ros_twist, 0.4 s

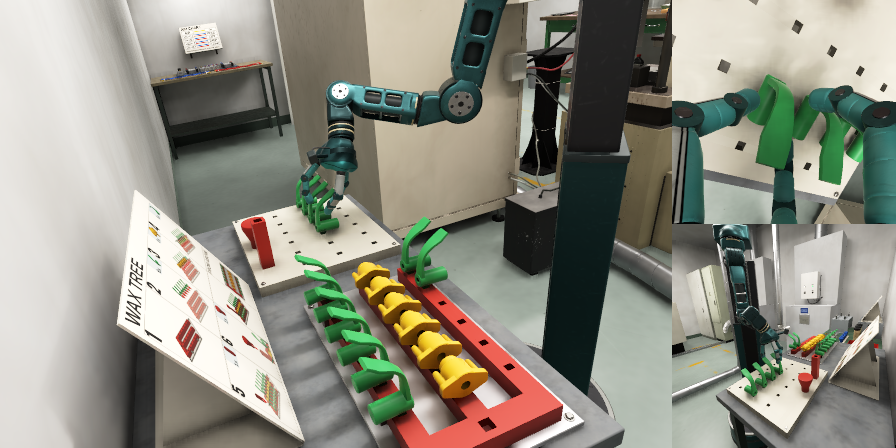R 432 194 950, 34 20 -92, 70 -70 11, 48, tips 0 -32 153, 28 16 152, -28 16 153. Base. Camera -58 1035 1369, 43 -78 -44, -90 -43 -13

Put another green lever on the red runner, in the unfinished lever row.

twist: {linear: {x: 0.002, y: 0.000, z: -0.004}, angular: {x: 0.00, y: 0.00, z: 0.00}}
gripper: {position: 0.048}
thumb: {thumb_x: 0.000, thumb_y: 0.000, thumb_z: 0.000}
index: {index_x: 0.000, index_y: 0.000, index_z: 0.000}
middle: {middle_x: 0.000, middle_y: 0.000, middle_z: 0.000}
cmd_vel: {linear: {x: 0.000, y: 0.000}, angular: {z: 0.000}}
